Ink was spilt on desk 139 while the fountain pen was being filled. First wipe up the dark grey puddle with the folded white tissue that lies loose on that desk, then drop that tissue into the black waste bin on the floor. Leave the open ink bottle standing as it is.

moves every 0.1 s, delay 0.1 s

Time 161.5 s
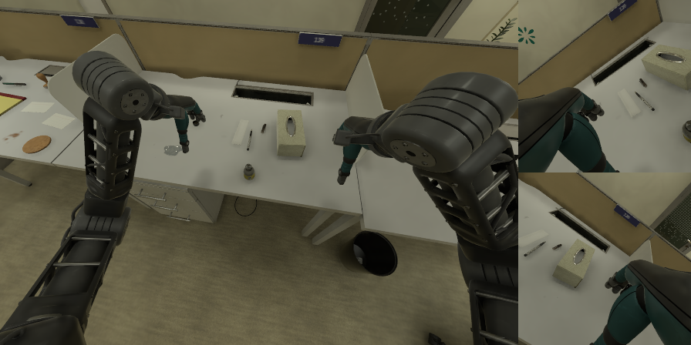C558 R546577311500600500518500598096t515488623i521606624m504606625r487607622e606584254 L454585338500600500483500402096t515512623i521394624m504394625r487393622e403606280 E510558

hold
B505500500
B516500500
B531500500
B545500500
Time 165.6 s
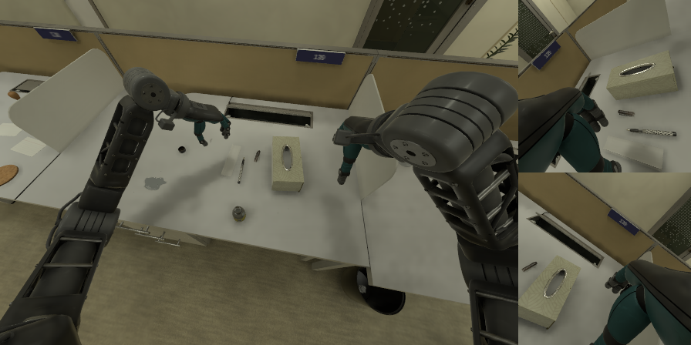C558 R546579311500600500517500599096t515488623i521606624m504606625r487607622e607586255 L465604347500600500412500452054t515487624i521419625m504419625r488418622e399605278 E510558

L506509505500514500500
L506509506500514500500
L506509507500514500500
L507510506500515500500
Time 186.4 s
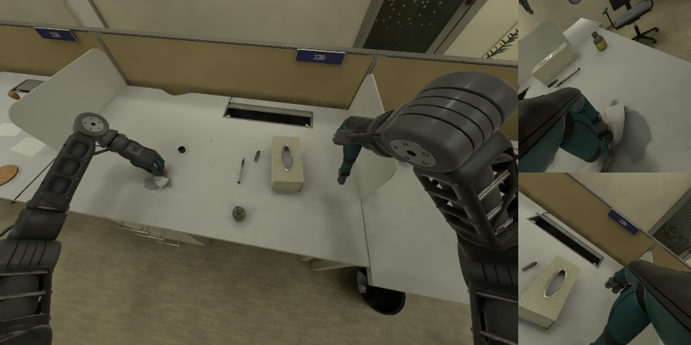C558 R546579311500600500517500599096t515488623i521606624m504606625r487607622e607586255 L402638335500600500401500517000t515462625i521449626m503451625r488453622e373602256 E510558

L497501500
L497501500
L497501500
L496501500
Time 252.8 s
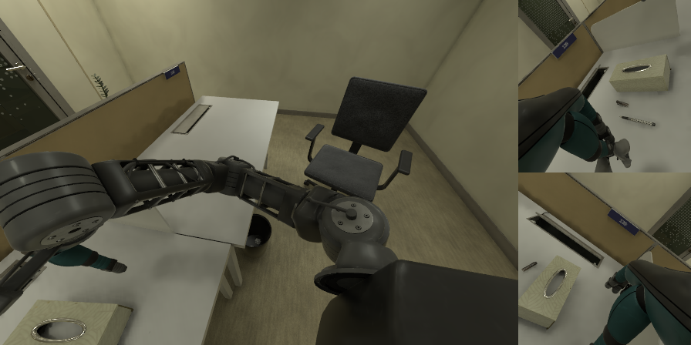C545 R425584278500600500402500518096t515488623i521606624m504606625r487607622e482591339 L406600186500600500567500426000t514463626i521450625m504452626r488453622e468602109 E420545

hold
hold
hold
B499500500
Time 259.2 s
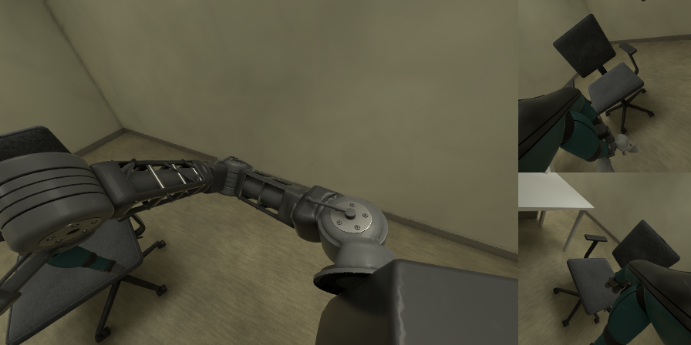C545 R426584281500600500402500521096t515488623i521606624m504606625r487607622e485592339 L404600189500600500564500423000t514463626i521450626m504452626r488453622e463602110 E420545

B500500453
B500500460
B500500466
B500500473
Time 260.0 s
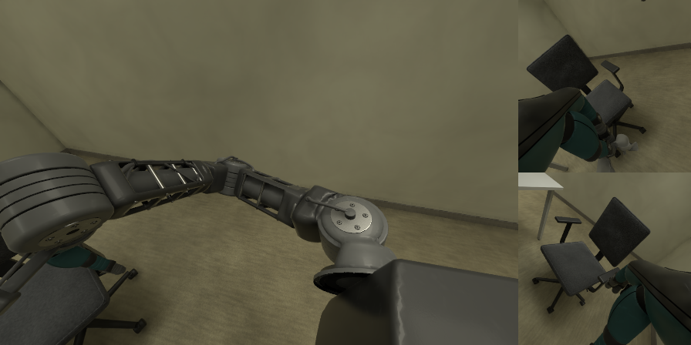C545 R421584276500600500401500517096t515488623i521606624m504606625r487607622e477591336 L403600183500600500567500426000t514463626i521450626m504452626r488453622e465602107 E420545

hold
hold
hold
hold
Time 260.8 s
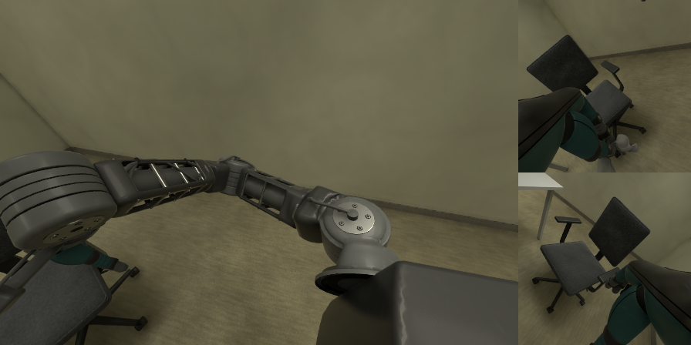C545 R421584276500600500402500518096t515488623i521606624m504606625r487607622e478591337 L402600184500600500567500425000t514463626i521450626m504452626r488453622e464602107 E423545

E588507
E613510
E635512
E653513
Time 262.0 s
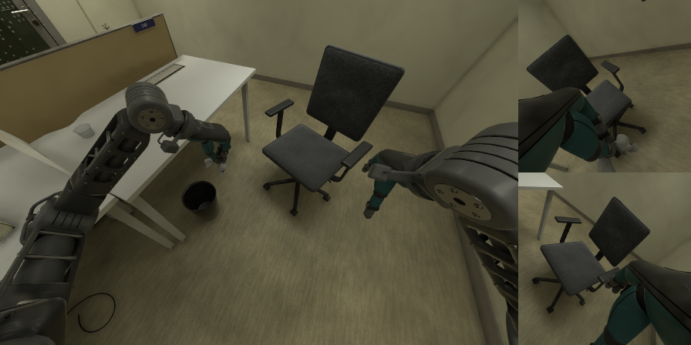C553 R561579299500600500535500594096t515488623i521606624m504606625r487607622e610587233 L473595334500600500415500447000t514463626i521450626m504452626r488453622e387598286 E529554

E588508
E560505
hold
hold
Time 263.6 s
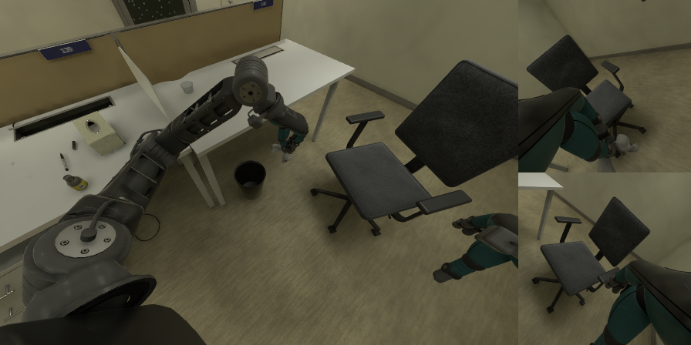C556 R584580263500600500574500567096t515488623i521606624m504606625r487607622e598587182 L522596335500600500400500492000t514463626i521450626m504452626r488453622e424598332 E548556

hold
hold
hold
hold
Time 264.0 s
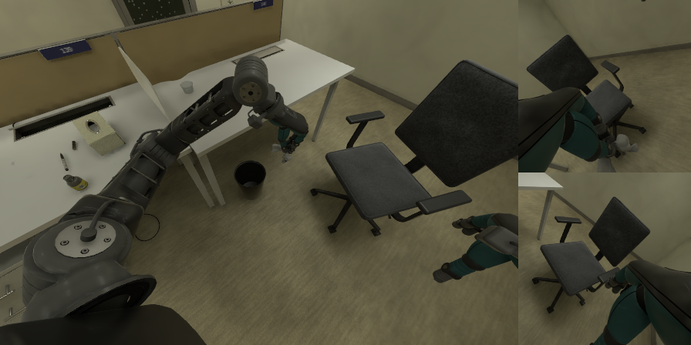C556 R584580263500600500574500567096t515488623i521606624m504606625r487607622e598587182 L522596335500600500400500492000t514463626i521450626m504452626r488453622e424598332 E548556

hold
hold
hold
hold
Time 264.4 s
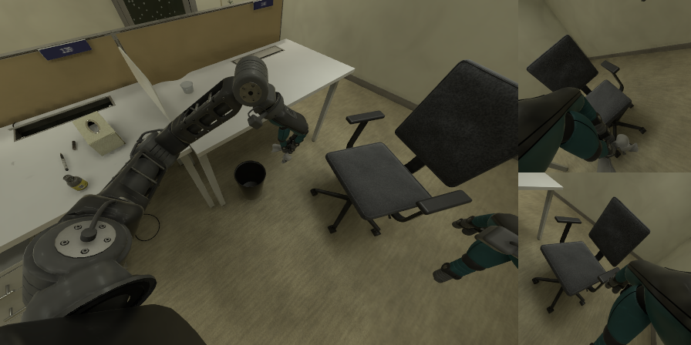C556 R584580263500600500574500567096t515488623i521606624m504606625r487607622e598587182 L522596335500600500400500492000t514463626i521450626m504452626r488453622e424598332 E548556

hold
hold
hold
hold
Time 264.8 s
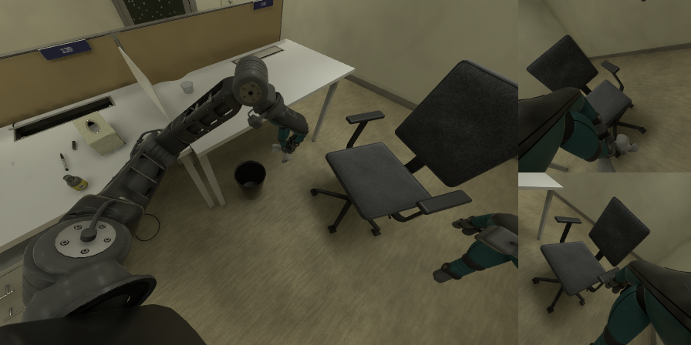C556 R584580263500600500574500567096t515488623i521606624m504606625r487607622e598587182 L522596335500600500400500492000t514463626i521450626m504452626r488453622e424598332 E548556

hold
L499504501500498500500
L499508503500495499500
L499513506501493499500
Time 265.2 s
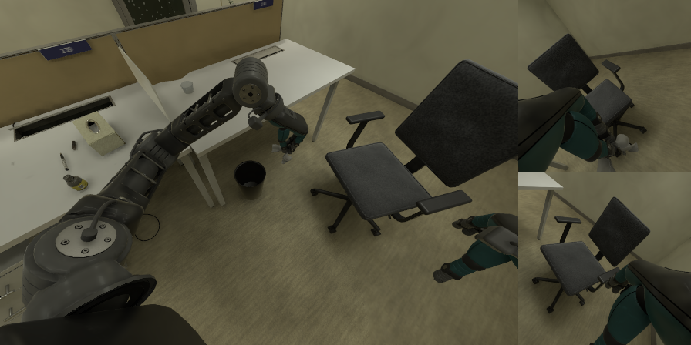C556 R584580263500600500574500567096t515488623i521606624m504606625r487607622e598587182 L522597335500600500401500489000t514463626i521450626m504452626r488453622e423598331 E548556

L498516507501491499500
L498520509501488498500
L498522510501486498500
L498523510501485498500
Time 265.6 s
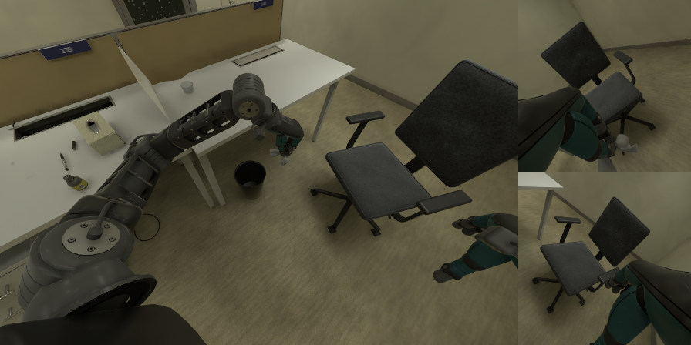C556 R584580263500600500574500567096t515488623i521606624m504606625r487607622e598587182 L521605339502600501404503472000t514463626i521450626m504452626r488453622e417600329 E548556

L498524510501485498500
L497525511501485498500
L497525511501485498500
L497525511501485497500
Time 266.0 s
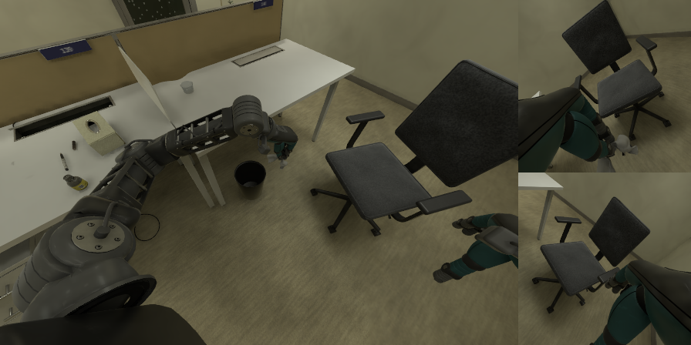C556 R584580263500600500574500567096t515488623i521606624m504606625r487607622e598587182 L520616344505600503413506452000t514463626i521450626m504452626r488453622e412602327 E548556

L498525510502485498500
L498526509502485498500
L497526509501486498500
L496528511501487498500
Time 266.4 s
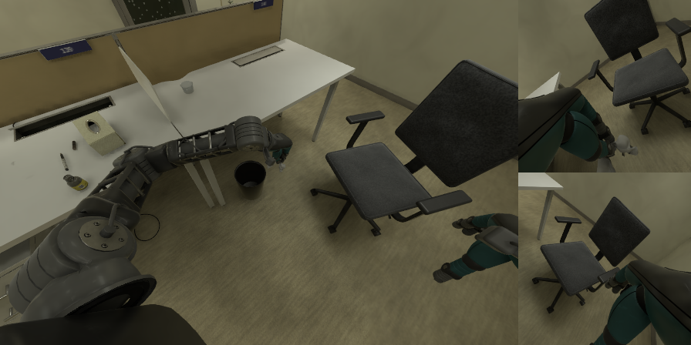C556 R584580263500600500574500567096t515488623i521606624m504606625r487607622e598587182 L519627348507600506426510434000t514463626i521450626m504452626r488453622e410606324 E548556

L495531514502488498500
L493533515503489498500
L491533515503489499500
L492534515503490499500
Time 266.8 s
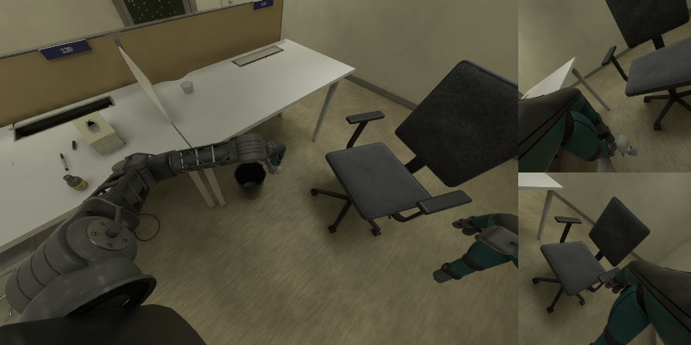C556 R584580263500600500574500567096t515488623i521606624m504606625r487607622e598587182 L516641354508599511438514423000t514463626i521450625m504452626r488453622e407610320 E548556

L494535515503490498500
L494535515503490498500
L494535516503490499500
L493534515503489499500
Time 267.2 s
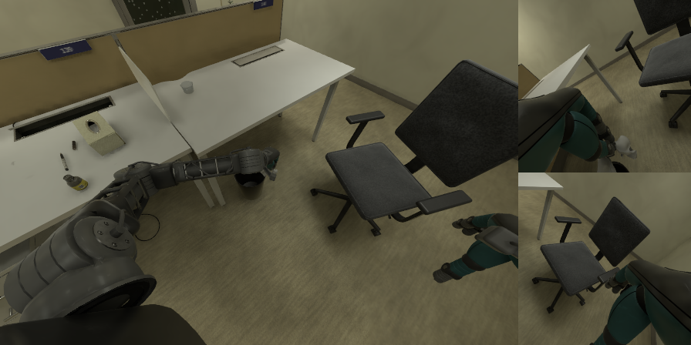C556 R584580263500600500574500567096t515488623i521606624m504606625r487607622e598587182 L514656361508598516451518415000t514463626i521450625m504452626r488453622e407616316 E548556

L493533515503489498500
L492534515503490498500e504513491
L493534515503490499500e506512492
L494530514503491499500
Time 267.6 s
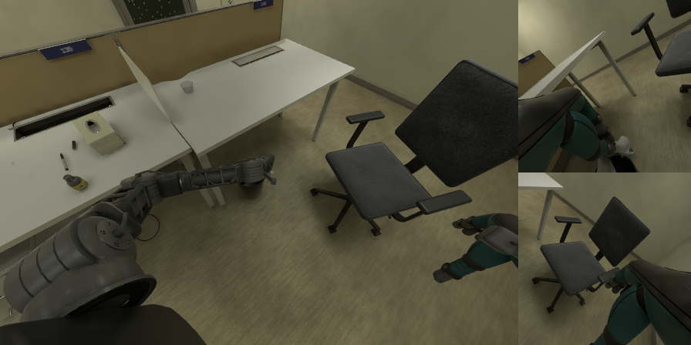C556 R584580263500600500574500567096t515488623i521606624m504606625r487607622e598587182 L510670368508597521465523409000t514463626i521450625m504452626r488453622e409622312 E548556

L496524511503492499500
L497518508502494499500
L497513506501496499500
L498507504
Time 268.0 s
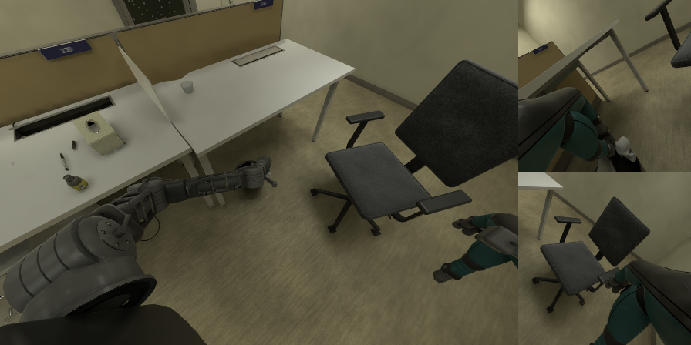C556 R584580263500600500574500567096t515488623i521606624m504606625r487607622e598587182 L509678372507597524474525407000t514463626i521450625m504452626r488453622e412626309 E548556

hold
hold
hold
hold
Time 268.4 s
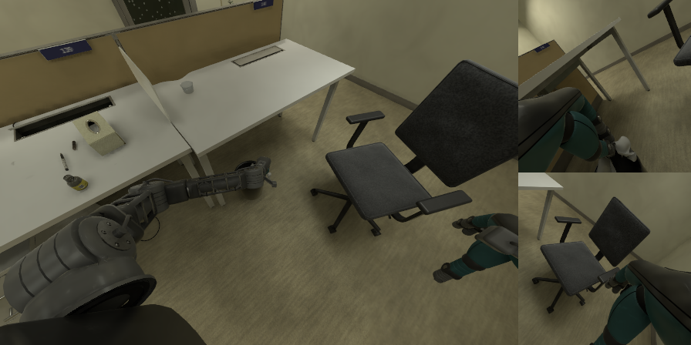C556 R584580263500600500574500567096t515488623i521606624m504606625r487607622e598587182 L509679372507597525474526407000t514463626i521450625m504452626r488453622e412627309 E548556

hold
R500502500 L500502500
R500507500e500507500 L500507500e500507500
R500514500e500514500 L500514500e500515501
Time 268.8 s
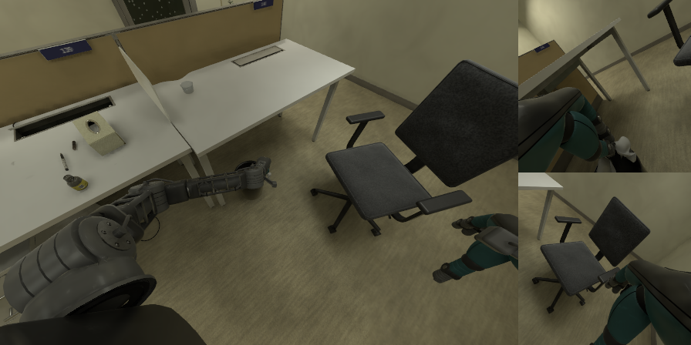C556 R584581263500600500574500567096t515488623i521606624m504606625r487607622e598588181 L509680373507597525474526407000t514463626i521450625m504452626r488453622e412628309 E548556

R500520500e500520501 L500520500e500521501
R500524500e500524499 L500524500e501523500
R500527500e500526498 L500527500e501524498
R500526500e500524498 L500526500e501523498
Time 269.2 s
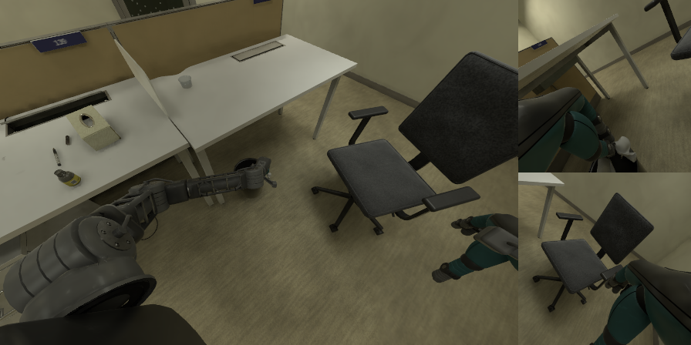C555 R588581266500600500573500568096t515488623i521606624m504606625r487607622e603588184 L511681375507597525475526407000t514463626i521450625m504452626r488453622e416628310 E548556

R500523500e500522499 L500523500e501521499
R500520500e500520500 L500520500e500520500
R500520500e500520500 L500519500e500520501
R500520500e500521500 L500520500e500521501
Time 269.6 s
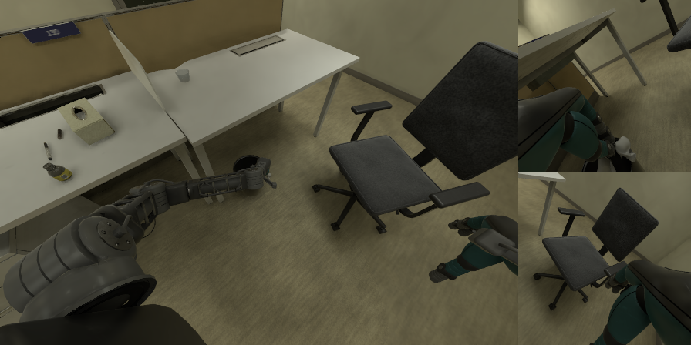C556 R582585265500600500575500567096t515488623i521606624m504606625r487607622e595591182 L508685375507597525473526407000t514463626i521450625m504452626r488453622e411631311 E548556

R500520500e500521501 L500520500e500521500
R500520500e500520501 L500520500e500521500
R500522500e500521499 L500521500e500521500
R500521500e500521500 L500521500e500521500
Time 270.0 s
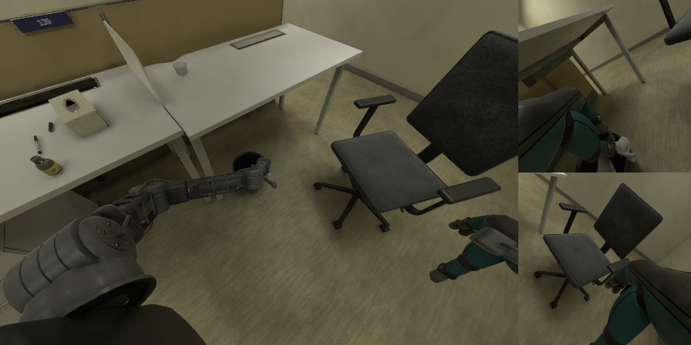C556 R583585265500600500574500567096t515488623i521606624m504606625r487607622e596592183 L508685375507597525474526407000t514463626i521450625m504452626r488453622e412631312 E548556

R500520500e500521500 L500521500e500521500
R500519500e500520501 L500519500e500520501
R500516500e500518502 L500515500e499519502
R500509500e500512502 L500509500e499513502
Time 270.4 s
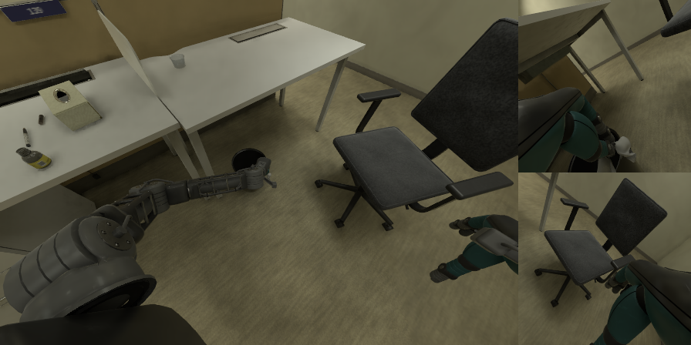C556 R585583263500600500575500567096t515488623i521606624m504606625r487607622e598589181 L510682373507597525473526407000t514463626i521450625m504452626r488453622e413629310 E548556

hold
hold
hold
hold
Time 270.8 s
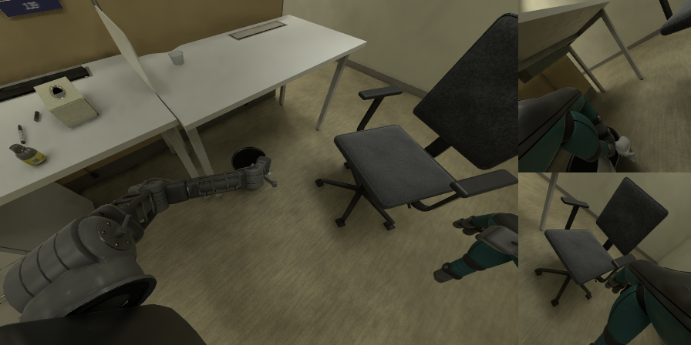C556 R587584267500600500574500568096t515488623i521606624m504606625r487607622e601591186 L512683376507597525474526407000t514463626i521450625m504452626r488453622e415631313 E548556

hold
hold
hold
hold
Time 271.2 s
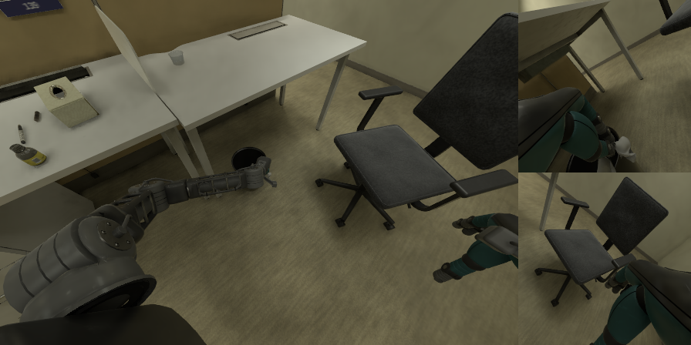C556 R587584267500600500574500568096t515488623i521606624m504606625r487607622e601591186 L512683376507597525474526407000t514463626i521450625m504452626r488453622e415631313 E548556

L498502504
L496504508
L493505512
L491507516501500500500
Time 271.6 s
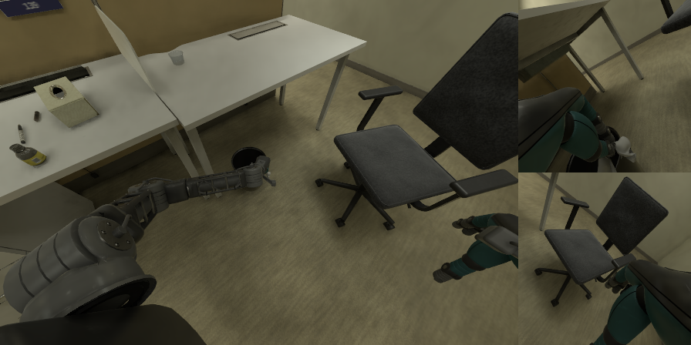C556 R587584267500600500574500568096t515488623i521606624m504606625r487607622e601591186 L510684379507597525474526407000t514463626i521450625m504452626r488453622e415630313 E548556

L490509520
L489511524
L489511526501499500500
L488511526
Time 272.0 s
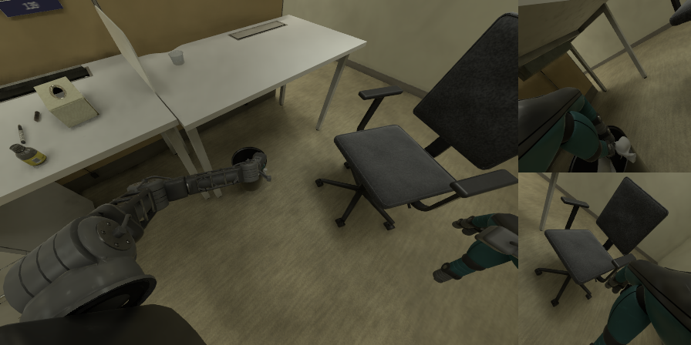C556 R587584267500600500574500568096t515488623i521606624m504606625r487607622e601591186 L505689389507596526475527407000t514463626i521450625m504452626r488453622e415629314 E548556

L489511525
L489511525
L489510525
L489510525501500500500
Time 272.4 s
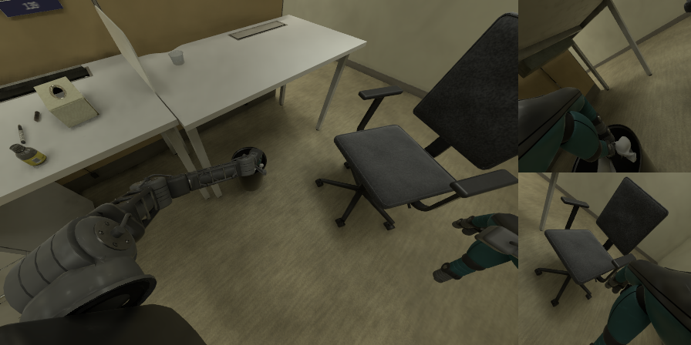C556 R587584267500600500574500568096t515488623i521606624m504606625r487607622e601591186 L500694400507596526475527407000t514463626i521450625m504452626r488453622e418629316 E548556

L489511525
L489513524e509498506
L489514523e511498506
L488514523e513499505
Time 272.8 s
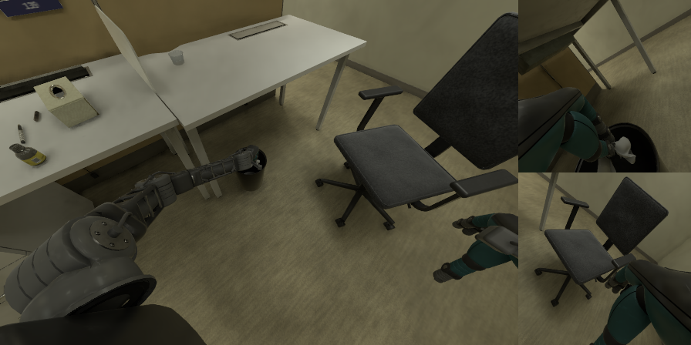C556 R587584267500600500574500568096t515488623i521606624m504606625r487607622e601591186 L496699410507596527475528407000t514463626i521450625m504452626r488453622e422628318 E548556

L489514522
L490513522
L491512520
L492510517
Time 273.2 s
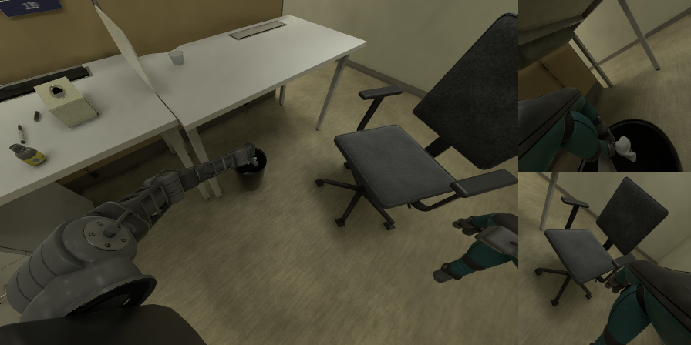C556 R587584267500600500574500568096t515488623i521606624m504606625r487607622e601591186 L491704420507596527475528407000t514463626i521450625m504452626r488453622e429628320 E548556

L493508514
L496506510
L498503505
hold
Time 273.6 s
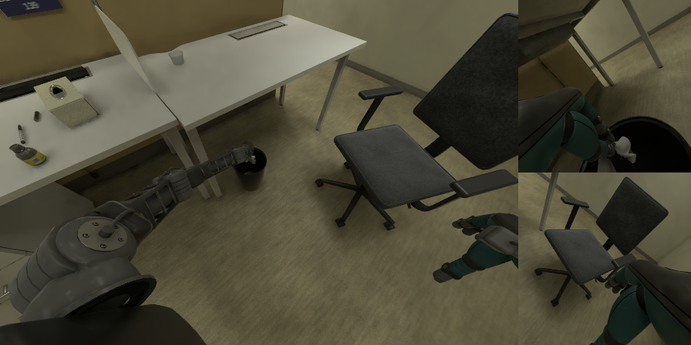C556 R587584267500600500574500568096t515488623i521606624m504606625r487607622e601591186 L489707424507596527475528407000t514463626i521450625m504452626r488453622e434627321 E548556

hold
hold
hold
hold
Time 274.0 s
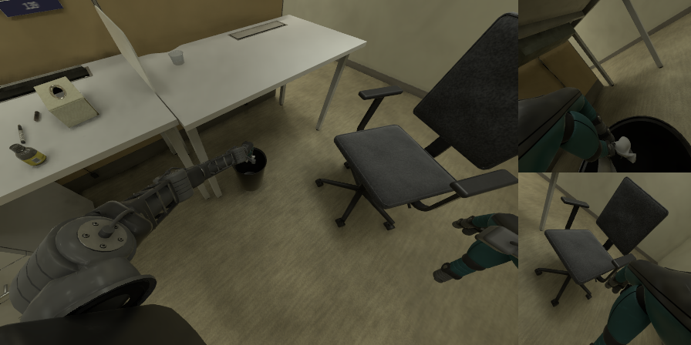C556 R587584267500600500574500568096t515488623i521606624m504606625r487607622e601591186 L489707424507596527475528407000t514463626i521450625m504452626r488453622e434627321 E548556

L499502504t502484495i500509497m500503498
L498504507t501499500i501494502m499489503r498488503
L498505509t500528502i501465504m499462504r498466505
L497505509t501547498i500452501m500450502r499448501
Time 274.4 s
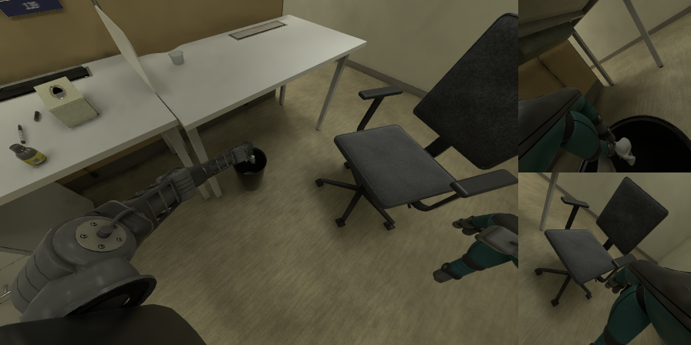C556 R587584267500600500574500568096t515488623i521606624m504606625r487607622e601591186 L488709427507596527475528407009t515466626i522443627m503440629r486441625e438626322 E548556

L497505509t501546497i499452497m501454497r501454497
L497504508r502473495
L498502505t500511497i499486496r502488496
L499500502m501496499
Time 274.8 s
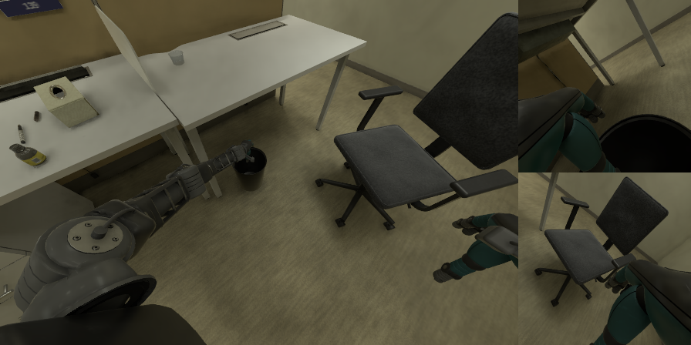C556 R587584267500600500574500568096t515488623i521606624m504606625r487607622e601591186 L487710430507596527475528407096t515511623i521396625m504395626r487395622e446624324 E548556

hold
L499500500r500499500
hold
hold
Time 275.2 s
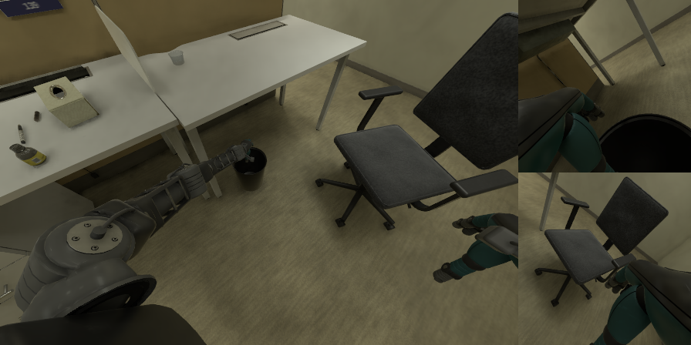C556 R587584267500600500574500568096t515488623i521606624m504606625r487607622e601591186 L487710430507596527475528407096t515512623i521397625m504394626r488393621e446624324 E548556

hold
hold
hold
hold
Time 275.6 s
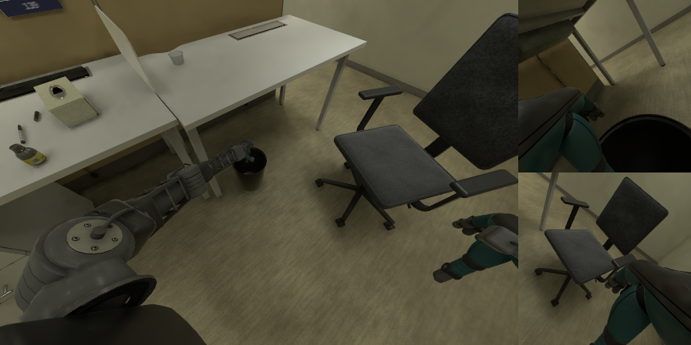C556 R587584267500600500574500568096t515488623i521606624m504606625r487607622e601591186 L487710430507596527475528407096t515512623i521397625m504394626r488393621e446624324 E548556

hold
hold
hold
hold
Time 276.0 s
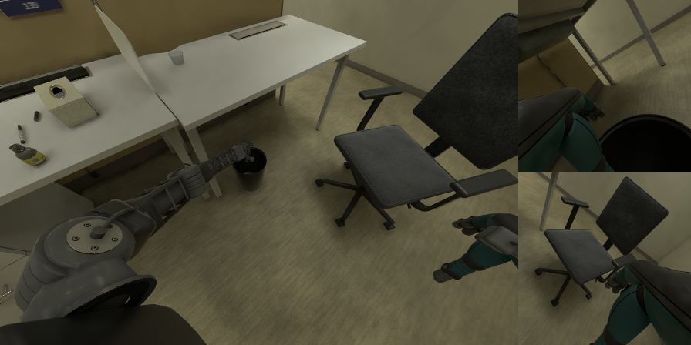C556 R587584267500600500574500568096t515488623i521606624m504606625r487607622e601591186 L487710430507596527475528407096t515512623i521397625m504394626r488393621e446624324 E548556

hold
hold
hold
hold
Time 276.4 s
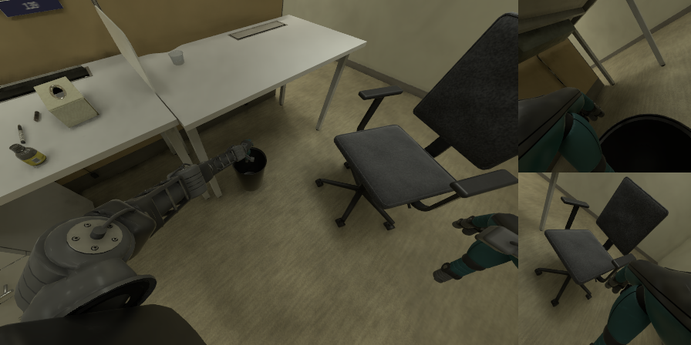C556 R587584267500600500574500568096t515488623i521606624m504606625r487607622e601591186 L487710430507596527475528407096t515512623i521397625m504394626r488393621e446624324 E548556

hold
hold
hold
hold
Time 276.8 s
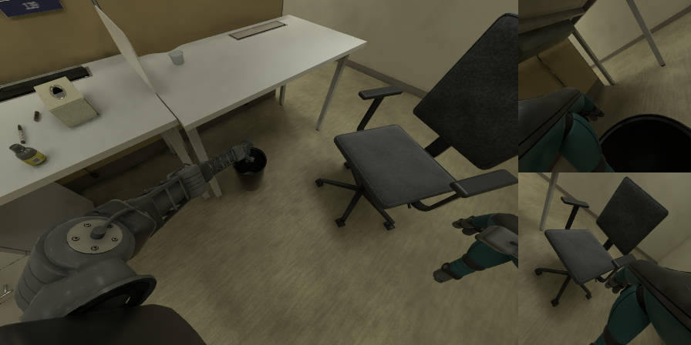C556 R587584267500600500574500568096t515488623i521606624m504606625r487607622e601591186 L487710430507596527475528407096t515512623i521396625m504394626r488393621e446624324 E548556

L501498499499500500500
L501495497497500501500
L501493495496500501500
L501491492494500501500
